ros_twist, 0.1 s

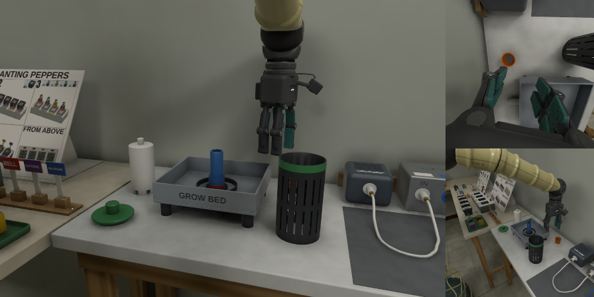R 962 10 918, 0 0 -100, -99 -13 0, 58. Camera 353 -342 1099, 74 62 -27, 64 -77 0

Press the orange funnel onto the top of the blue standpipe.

twist: {linear: {x: 0.113, y: -0.060, z: -0.103}, angular: {x: 0.05, y: 0.02, z: 0.69}}
gripper: {position: 0.058}
